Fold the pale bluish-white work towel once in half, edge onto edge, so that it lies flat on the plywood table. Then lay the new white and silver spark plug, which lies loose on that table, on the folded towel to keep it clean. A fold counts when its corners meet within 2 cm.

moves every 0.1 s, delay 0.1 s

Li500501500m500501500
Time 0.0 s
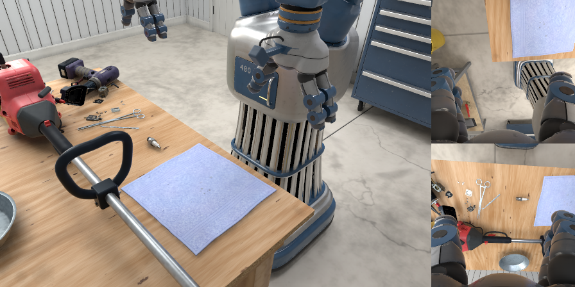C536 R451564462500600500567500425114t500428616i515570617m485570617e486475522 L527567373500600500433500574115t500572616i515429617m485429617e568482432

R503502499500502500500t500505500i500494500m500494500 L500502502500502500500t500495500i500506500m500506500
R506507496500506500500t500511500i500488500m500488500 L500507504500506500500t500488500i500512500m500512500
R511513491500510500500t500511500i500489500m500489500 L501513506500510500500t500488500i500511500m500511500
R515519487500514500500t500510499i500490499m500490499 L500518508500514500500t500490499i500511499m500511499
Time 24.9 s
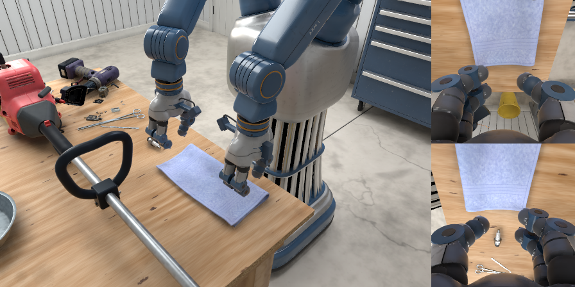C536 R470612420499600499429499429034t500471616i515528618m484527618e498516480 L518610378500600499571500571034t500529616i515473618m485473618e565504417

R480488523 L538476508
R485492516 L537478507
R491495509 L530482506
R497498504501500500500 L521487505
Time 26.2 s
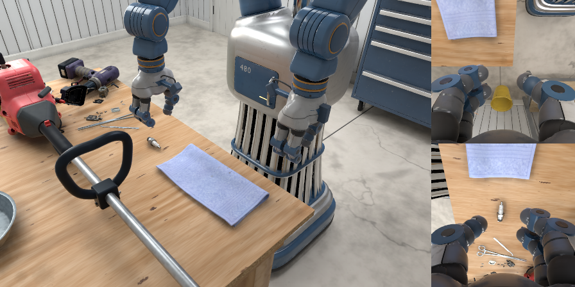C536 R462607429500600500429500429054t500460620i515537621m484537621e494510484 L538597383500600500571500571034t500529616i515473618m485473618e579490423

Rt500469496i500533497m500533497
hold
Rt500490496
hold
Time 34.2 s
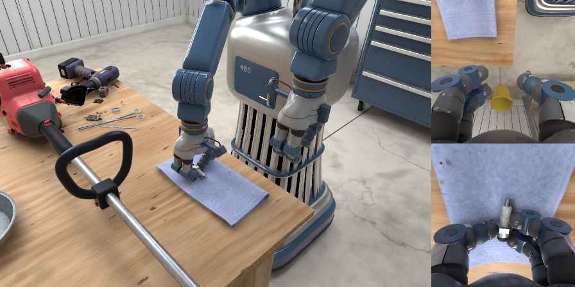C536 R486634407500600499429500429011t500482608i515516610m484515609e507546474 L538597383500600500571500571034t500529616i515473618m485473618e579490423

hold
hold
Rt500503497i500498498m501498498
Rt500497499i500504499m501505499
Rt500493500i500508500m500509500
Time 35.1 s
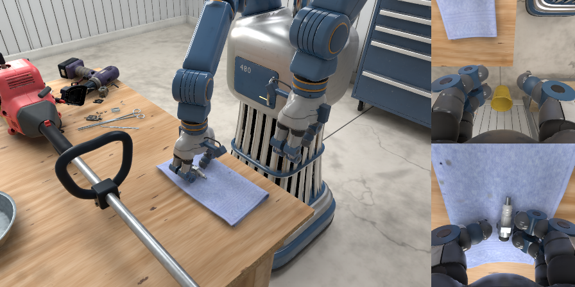C536 R486634407500600499429500429027t500474608i515524609m485524609e506546474 L538597383500600500571500571034t500529616i515473618m485473618e579490423

R500498500
R500491500
R501481500
R501470501
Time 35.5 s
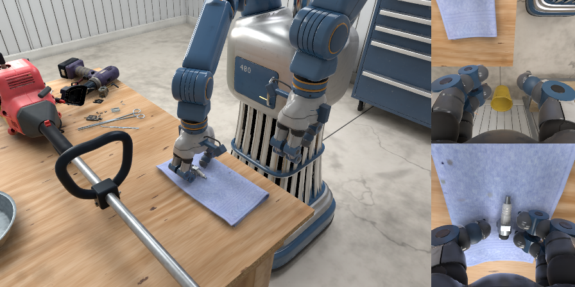C536 R486631407500600499429500429028t500474608i515525609m485524610e507541474 L538597383500600500571500571034t500529616i515473618m485473618e579490423

R500463503
R499461509
R498462518
R497467529501500500500
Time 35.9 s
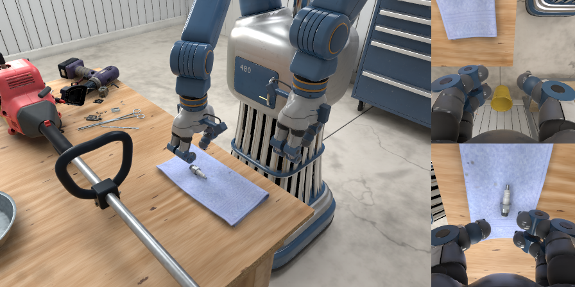C536 R486615410500600499429499429028t500474608i515525609m485524610e507521476 L538597383500600500571500571034t500529616i515473618m485473618e579490423

R497472538
R496475543
R496477543e502456522
R496479541
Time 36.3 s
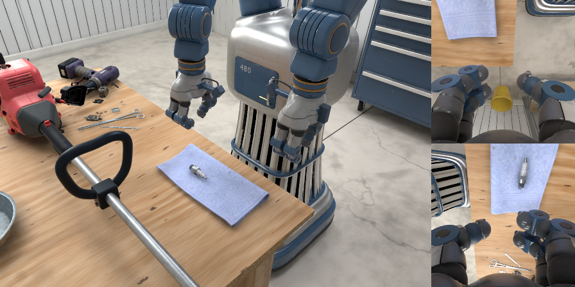C536 R484603427500600499429499429028t500474608i515525609m485524610e507499485 L538597383500600500571500571034t500529616i515473618m485473618e579490423

R497480537
R497485528
R498491519
R499496509
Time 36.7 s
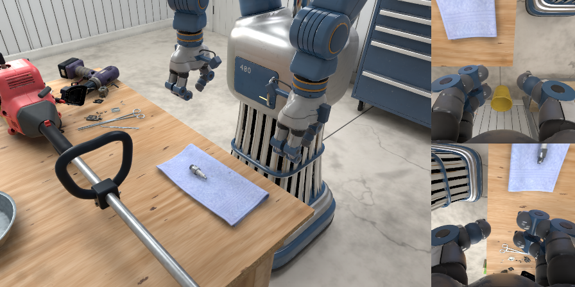C536 R483595442500600499429500429028t500474608i515525609m485524610e507488493 L538597383500600500571500571034t500529616i515473618m485473618e579490423

R500498502
R500500500501500500500
R500500500
hold
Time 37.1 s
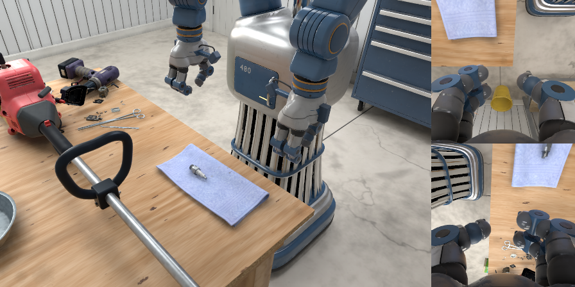C536 R483595442500600500429500429028t500474608i515525609m485524610e507487493 L538597383500600500571500571034t500529616i515473618m485473618e579490423

hold
hold
hold
hold
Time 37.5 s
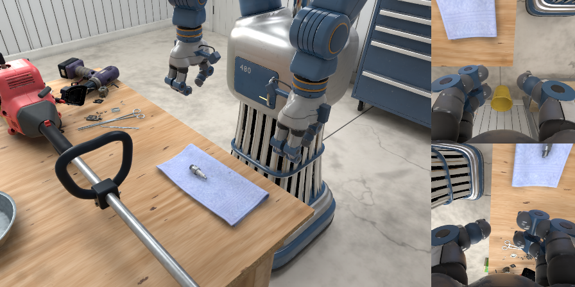C536 R483595442500600500429500429028t500474608i515525609m485524610e507487493 L538597383500600500571500571034t500529616i515473618m485473618e579490423

hold
hold
hold
hold
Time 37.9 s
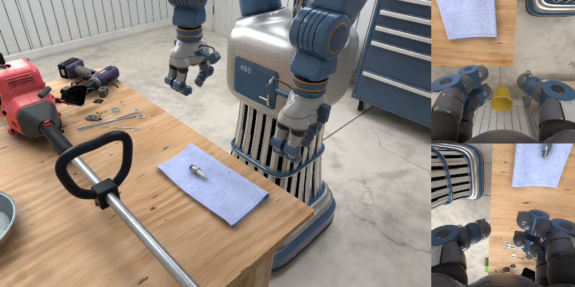C536 R483595442500600500429500429028t500474608i515525609m485524610e507487493 L538597383500600500571500571034t500529616i515473618m485473618e579490423

done
